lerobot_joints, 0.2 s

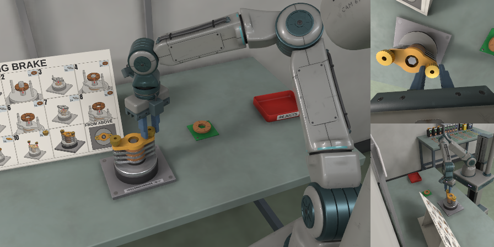R joints 27 46 74 98 -46 73 -135, 532 181 988, 0 0 -100, 23 -97 0, 28. Torso joints 480. Camera -237 526 1657, 68 -40 -61, -52 -86 -1
{"j1.pos": 27.0, "j2.pos": 45.9, "j3.pos": 74.4, "j4.pos": 98.1, "j5.pos": -46.4, "j6.pos": 73.1, "j7.pos": -135.3, "grip.pos": 25, "t1.pos": 479.7}

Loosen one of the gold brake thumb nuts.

{"j1.pos": 28.2, "j2.pos": 49.4, "j3.pos": 78.7, "j4.pos": 98.0, "j5.pos": -50.2, "j6.pos": 76.1, "j7.pos": -157.1, "grip.pos": 0, "t1.pos": 480.0}
